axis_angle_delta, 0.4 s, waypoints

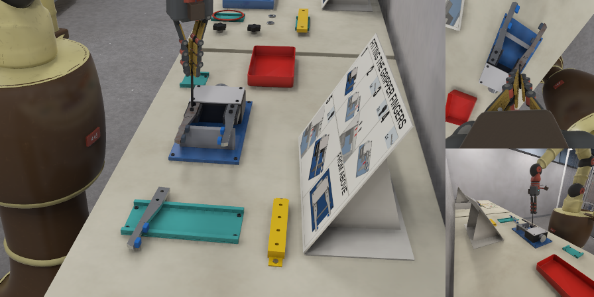R 458 43 178, -5 5 -100, -70 -71 0, 4. Base. Camera 984 -1097 691, -32 80 -50, 93 36 -1

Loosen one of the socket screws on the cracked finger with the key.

position: 0.0 -0.1 -0.3; gripper: 0.0
base: 0.0 0.0 0.0
